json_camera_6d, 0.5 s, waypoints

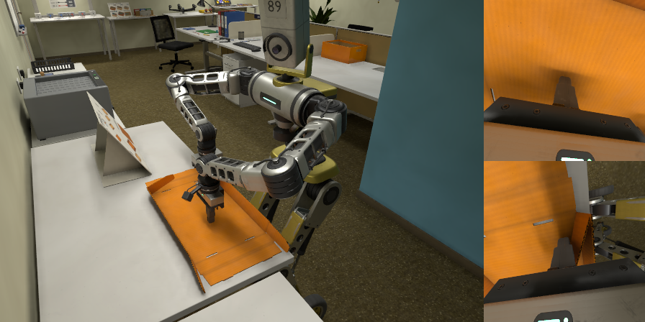R -131 76 1289, 0 86 50, 85 -26 45, 0. L -104 193 1096, 0 87 49, -52 -42 74, 0. Base. Camera 727, 0 -87 -50
{"right": {"position": [-0.131, 0.076, 1.289], "rotation": [-0.521, -0.428, 0.739, 0.854, -0.264, 0.449], "gripper": 0.000}, "left": {"position": [-0.104, 0.193, 1.096], "rotation": [-0.857, 0.251, -0.450, -0.516, -0.424, 0.745], "gripper": 0.000}, "base": [0.000, 0.000, 0.000]}

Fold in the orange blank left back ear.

{"right": {"position": [-0.138, 0.045, 1.240], "rotation": [-0.520, -0.427, 0.740, 0.854, -0.263, 0.449], "gripper": 0.001}, "left": {"position": [-0.104, 0.164, 1.076], "rotation": [-0.853, 0.258, -0.453, -0.522, -0.419, 0.743], "gripper": 0.000}, "base": [0.000, 0.000, 0.000]}
